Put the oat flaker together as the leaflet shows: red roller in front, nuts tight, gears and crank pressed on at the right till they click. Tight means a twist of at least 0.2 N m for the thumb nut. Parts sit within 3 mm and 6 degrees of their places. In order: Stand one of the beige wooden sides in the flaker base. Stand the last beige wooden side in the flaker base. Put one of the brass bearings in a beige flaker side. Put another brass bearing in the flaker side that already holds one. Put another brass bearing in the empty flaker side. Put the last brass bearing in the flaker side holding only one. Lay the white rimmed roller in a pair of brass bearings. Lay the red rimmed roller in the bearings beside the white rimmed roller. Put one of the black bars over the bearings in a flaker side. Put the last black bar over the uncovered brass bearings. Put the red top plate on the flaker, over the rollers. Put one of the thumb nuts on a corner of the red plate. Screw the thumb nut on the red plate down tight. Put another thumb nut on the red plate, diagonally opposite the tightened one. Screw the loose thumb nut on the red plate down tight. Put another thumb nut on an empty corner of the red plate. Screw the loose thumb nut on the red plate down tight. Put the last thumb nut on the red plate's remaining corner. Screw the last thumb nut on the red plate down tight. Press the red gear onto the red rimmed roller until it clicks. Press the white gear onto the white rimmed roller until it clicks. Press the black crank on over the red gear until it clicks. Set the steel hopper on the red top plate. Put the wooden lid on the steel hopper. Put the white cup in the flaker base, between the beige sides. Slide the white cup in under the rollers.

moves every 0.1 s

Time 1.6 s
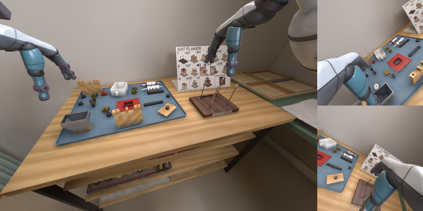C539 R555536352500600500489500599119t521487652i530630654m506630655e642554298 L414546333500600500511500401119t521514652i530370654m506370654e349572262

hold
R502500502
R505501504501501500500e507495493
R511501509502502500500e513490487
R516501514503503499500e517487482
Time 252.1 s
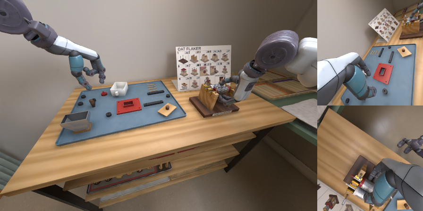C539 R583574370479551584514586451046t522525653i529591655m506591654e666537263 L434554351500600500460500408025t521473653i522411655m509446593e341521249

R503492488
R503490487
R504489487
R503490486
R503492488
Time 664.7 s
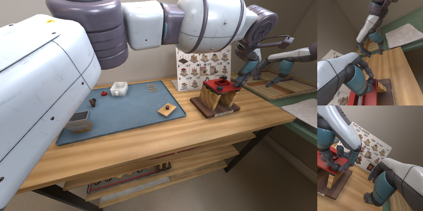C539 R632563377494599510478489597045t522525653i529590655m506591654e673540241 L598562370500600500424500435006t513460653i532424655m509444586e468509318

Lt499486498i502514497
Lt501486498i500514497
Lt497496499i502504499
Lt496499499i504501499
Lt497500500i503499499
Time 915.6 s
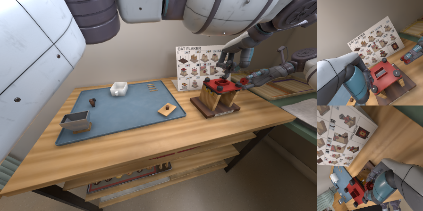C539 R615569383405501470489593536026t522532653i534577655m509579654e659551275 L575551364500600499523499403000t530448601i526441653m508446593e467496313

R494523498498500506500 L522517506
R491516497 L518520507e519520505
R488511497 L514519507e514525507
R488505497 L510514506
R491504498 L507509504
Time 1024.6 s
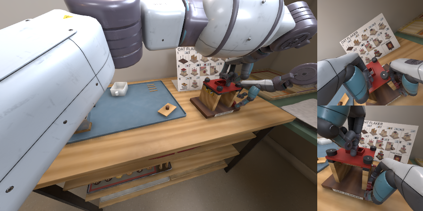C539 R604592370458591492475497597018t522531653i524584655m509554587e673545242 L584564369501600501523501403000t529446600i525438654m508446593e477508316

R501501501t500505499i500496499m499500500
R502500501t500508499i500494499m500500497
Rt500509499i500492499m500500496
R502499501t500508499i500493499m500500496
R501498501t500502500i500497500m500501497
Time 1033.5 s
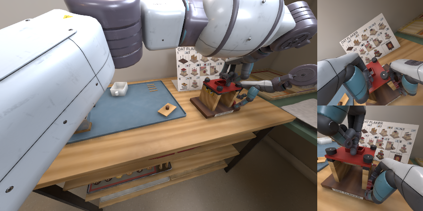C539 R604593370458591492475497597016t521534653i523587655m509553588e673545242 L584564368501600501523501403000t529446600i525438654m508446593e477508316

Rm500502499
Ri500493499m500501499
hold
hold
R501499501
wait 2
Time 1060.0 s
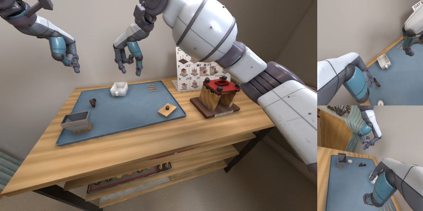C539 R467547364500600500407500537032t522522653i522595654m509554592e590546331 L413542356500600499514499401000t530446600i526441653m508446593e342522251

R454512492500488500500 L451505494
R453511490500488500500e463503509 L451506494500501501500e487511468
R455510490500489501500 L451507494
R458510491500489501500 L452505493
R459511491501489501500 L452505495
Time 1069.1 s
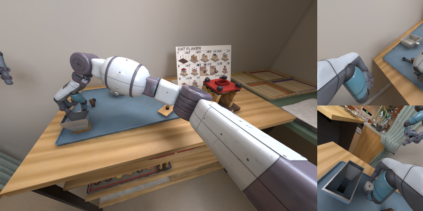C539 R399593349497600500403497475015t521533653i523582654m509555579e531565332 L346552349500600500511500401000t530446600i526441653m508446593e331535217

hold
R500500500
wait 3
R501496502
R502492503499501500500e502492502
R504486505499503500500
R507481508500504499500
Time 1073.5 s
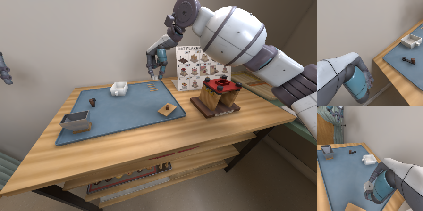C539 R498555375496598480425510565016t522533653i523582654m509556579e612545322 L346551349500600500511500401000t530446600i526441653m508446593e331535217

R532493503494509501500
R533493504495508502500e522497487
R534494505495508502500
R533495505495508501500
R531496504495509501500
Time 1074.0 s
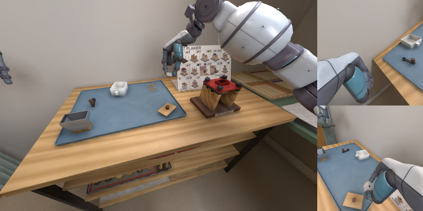C539 R515552377490596472435515575016t522533653i523582654m509556579e623545315 L346551349500600500511500401000t530446600i526441653m508446593e331535217

R530495504495509502500
R529494504495509502500
R531493504495508501500e516495487
R530494504495508501500
R520496502497505501500
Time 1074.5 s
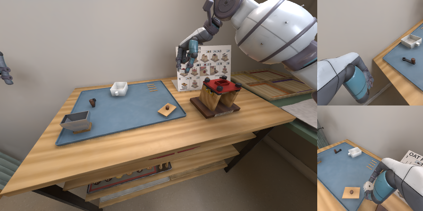C539 R531549379482592466447520583016t522533653i523582654m509556579e631544309 L346552349500600500511500401000t530446600i526441653m508446593e331535217

hold
hold
R498500501
R501499501
R513497501498504501500
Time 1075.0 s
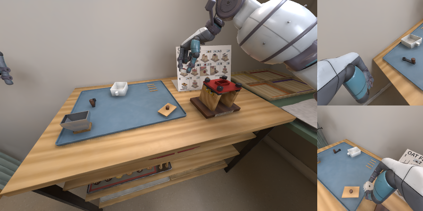C539 R532549379482592466448520583016t522533653i523583654m509556579e632544308 L346552349500600500511500401000t530446600i526441653m508446593e331535217

R525495502496507502500
R531494503495508502500
R531494503495509502500
R529495504495509502500e513496488
R528496503495509501500
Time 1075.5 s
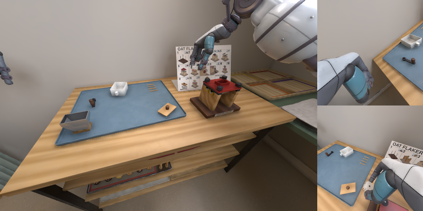C539 R547546381472588461461526588016t522533653i523582654m509556579e639543302 L346551349500600500511500401000t530446600i526441653m508446593e331535217

R527496503495508501500
R527497503495508502500
R526499503494508502500
R526501503494508502500
R525502503494508503500
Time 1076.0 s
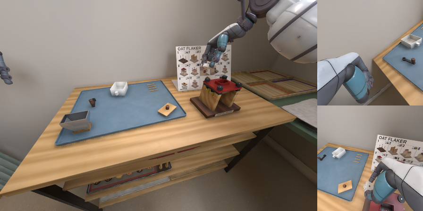C539 R560545382463583458473534590016t522533653i523582654m509556579e644543297 L346551349500600500511500401000t530446600i526441653m508446593e331535217

R524502503493507504500e508500491
R524501503492506505500
R524501503492506505500
R523502504492507505500
R523503504492507505500
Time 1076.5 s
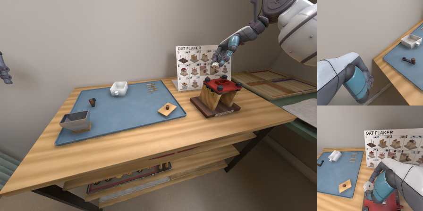C539 R572545384450572452480545587016t522533653i523582654m509556579e647544293 L346551349500600500511500401000t530446600i526441653m508446593e331535217

R524503505492507505500
R524504506493507505500
R523504506493506505500e503499496
R522504505492506504500
R521503504492507504500
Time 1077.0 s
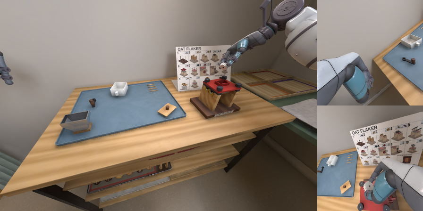C539 R584547387438560449486555582016t522533653i523582654m509556579e649545291 L346552349500600500511500401000t530446600i526441653m508446593e331535217

R521504503492507505500
R521503503493506505500
R521504503493506505500
R520504503492507505500
R519504503492507505500
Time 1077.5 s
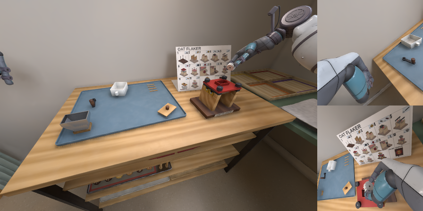C539 R595548388427546450490565575016t522533653i523582654m509556579e650547289 L346552349500600500511500401000t530446600i526441653m508446593e331535217

R517504502492506505500
R516506501492506505500
R515507501492507505500t502508498i501493499
R516507501493507505500
R515508501493506505500
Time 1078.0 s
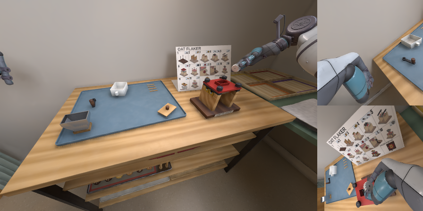C539 R603551389417532454492574566015t523534653i523583655m509556579e652549287 L346552349500600500511500401000t530446600i526441653m508446593e331535217

R514511502492506505500e503502495
R513516502492507505500
R514519502492507505500
R513521501492507505500
R512522501492507505500t499507498i501491498
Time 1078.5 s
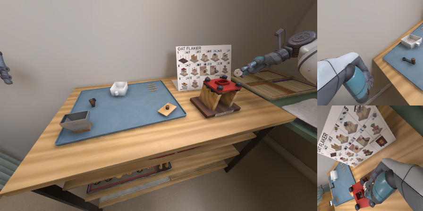C539 R609559390410518461493583555015t523534653i523583655m509556579e653552285 L346551349500600500511500401000t530446600i526441653m508446593e331535217

R509523500493507505500
R507523500493506505500
R504523500493506504500
R499522499493506504500
R493519497495504503500
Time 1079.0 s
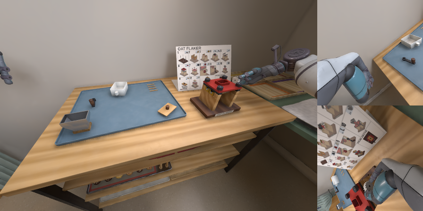C539 R611570390405506470491589545015t522534652i523583655m509556579e656557281 L346551349500600500511500401000t530446600i526441653m508446593e331535217

R488516495497503502500
R489512496498502501500
R493508497
R496503499499501500500
hold
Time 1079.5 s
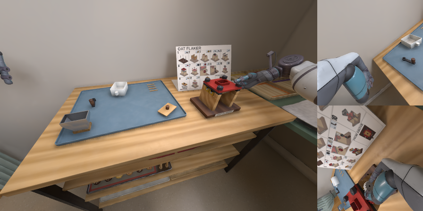C539 R607574389404503472491590543015t522534652i523583655m509556579e657559277 L346551349500600500511500401000t530446600i526441653m508446593e331535217

R500500500500500500500
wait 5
R500500500499500500500
R500501500497500500500e499496503
R500501500496500499500
R500500500495500498500
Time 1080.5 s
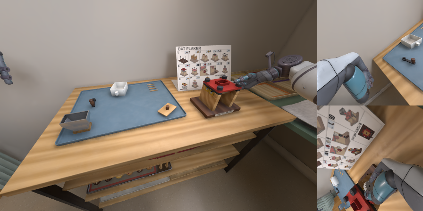C539 R607575389404503472491591540015t522534652i523583655m509556579e657558278 L346551349500600500511500401000t530446600i526441653m508446593e331535217

R499501500493500498500
R498500500493500498500
R499499499493500498500
R499500499492500498500
R499501499492499498500
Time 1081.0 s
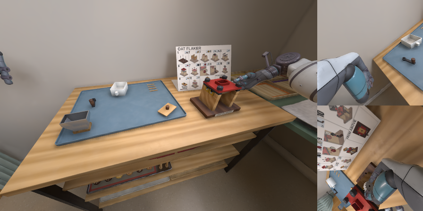C539 R606575389404503472495596528015t522534652i523583655m509556579e655557281 L346551349500600500511500401000t530446600i526441653m508446593e331535217

R498502500493499498500
R499501500494500498500
R500500500495500499500
R500500500497500499500
hold
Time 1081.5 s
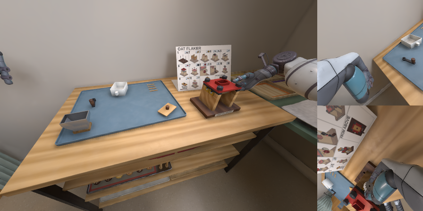C539 R606575389404502472497598518015t522534652i523583655m509556579e653557284 L346551349500600500511500401000t530446600i526441653m508446593e331535217

hold
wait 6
R500499499
R499499499
R498499499
hold
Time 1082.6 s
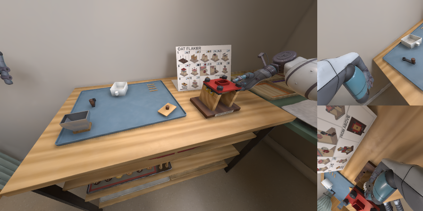C539 R605575388404503472498598518015t522534652i523583655m509556579e653557284 L346551349500600500511500401000t530446600i526441653m508446593e331535217

R498500499
R498500499
R498500499
R499500499
R499500499
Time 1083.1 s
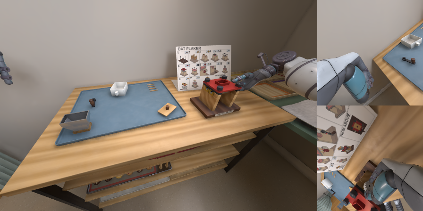C539 R605575388404503472498598518015t522534652i523583655m509556579e654557284 L346551349500600500511500401000t530446600i526441653m508446593e331535217

R498500499
R498500499
R498500499
R500500500
hold
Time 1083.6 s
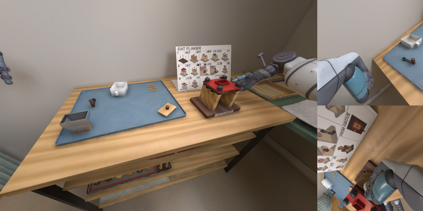C539 R604575388404503472498598518015t522534652i523583654m509556579e654557283 L346551349500600500511500401000t530446600i526441653m508446593e331535217

hold
hold
hold
hold
hold
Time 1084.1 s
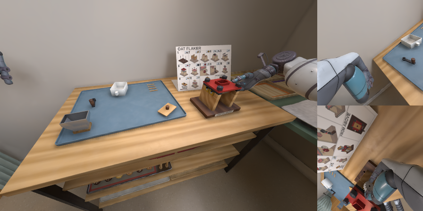C539 R604575388404503472498598518015t522534652i523583654m509556579e654557283 L346551349500600500511500401000t530446600i526441653m508446593e331535217

R498499500
hold
R498499500
R497499500
hold
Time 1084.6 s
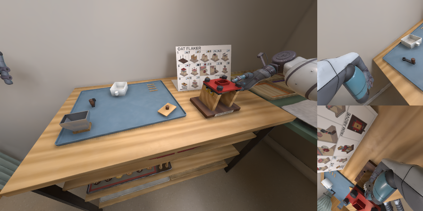C539 R604575388404503472498598518015t522534652i523583654m509556579e654557283 L346551349500600500511500401000t530446600i526441653m508446593e331535217

R500500500
hold
hold
hold
hold
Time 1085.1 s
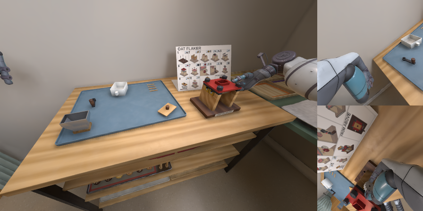C539 R604575388404503472498598518015t521534652i523583654m509556579e654557284 L346551349500600500511500401000t530446600i526441653m508446593e331535217

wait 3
R500500501
hold
R500501500
hold
R500501499
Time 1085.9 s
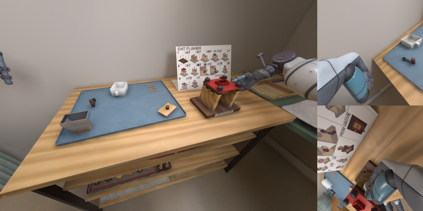C539 R604575388404503472498598518015t521534652i523583654m509556579e654557284 L346551349500600500511500401000t530446600i526441653m508446593e331535217

R500501499
hold
R499501500
hold
R498501500
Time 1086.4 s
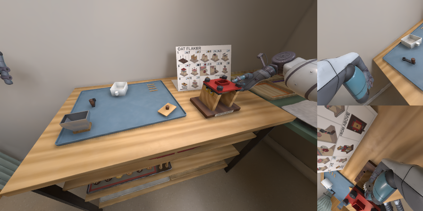C539 R604576388404503472497598518015t521533652i523582654m509556579e654557283 L346551349500600500511500401000t530446600i526441653m508446593e331535217

hold
R500500500
hold
hold
hold
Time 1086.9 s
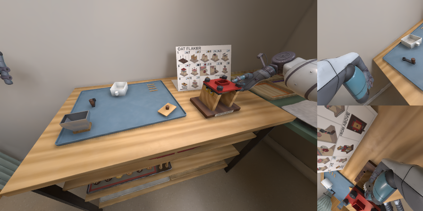C539 R604576388404503472497598518016t521533652i523582654m509556579e654557283 L346551349500600500511500401000t530446600i526441653m508446593e331535217

hold
hold
hold
R498501500
hold
R497500500
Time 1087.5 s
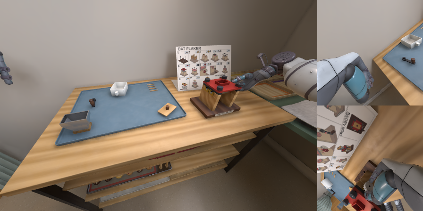C539 R604576388404503472497598518016t521533652i523582654m509556579e654557283 L346551349500600500511500401000t530446600i526441653m508446593e331535217

hold
Rt502508499
R498501500
R498501499
hold
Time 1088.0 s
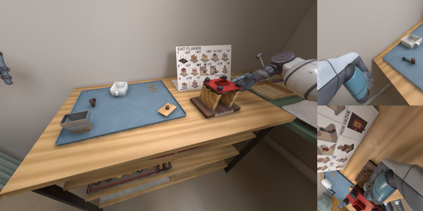C539 R603576388404503471497598518016t522532653i523582654m509556579e654558283 L346551349500600500511500401000t530446600i526441653m508446593e331535217

R498500500
hold
R498500500
R498500500
R498501500
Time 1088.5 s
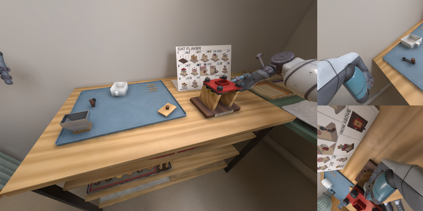C539 R602576387404503471497598518016t522532653i523582654m509556579e654558283 L346551349500600500511500401000t530446600i526441653m508446593e331535217

R498501500
R497500499
R497500499
hold
R497500500
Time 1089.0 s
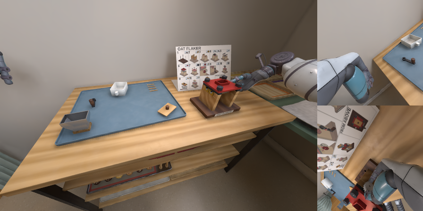C539 R601576387404503472497598518016t522532653i523581654m509556579e654558282 L346551349500600500511500401000t530446600i526441653m508446593e331535217

hold
R497500499
hold
R496500499
hold
R495500499
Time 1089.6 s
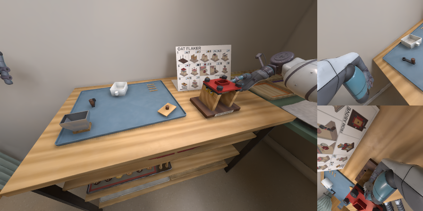C539 R601576387404503472498598518016t522532653i523581654m509556579e654558282 L346551349500600500511500401000t530446600i526441653m508446593e331535217

hold
R496499499
Rt500507499i501495499
hold
R499499500500500500500i501494499
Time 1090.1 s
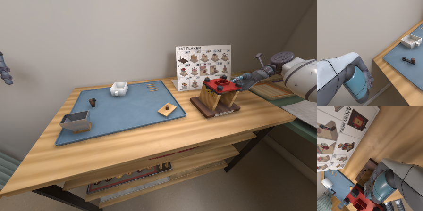C539 R601576387404502472497598518012t522536653i524579654m509556579e654558282 L346551349500600500511500401000t530445600i526440654m508446593e331535217

Rt500507499
R499500500i501493499
Rt500507498
Rt500508498i501493498
hold
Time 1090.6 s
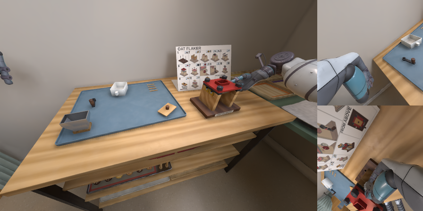C539 R601576387404502472497598517011t522537652i524579654m509556579e654558282 L346551349500600500511500401000t530445600i526441653m508446593e331535217

Ri501492498
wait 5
R500500500
R501500500
hold
R502500500
R503500501
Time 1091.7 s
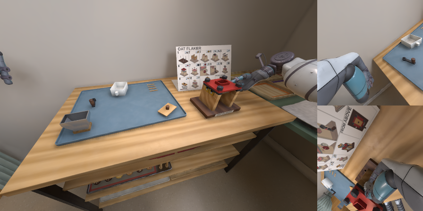C539 R601576387404503472497598518010t521537653i524579654m509556579e655558282 L346551349500600500511500401000t530445600i526442653m508446593e331535217

hold
R502500501
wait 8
R500500500
hold
hold
hold
R500500500
hold
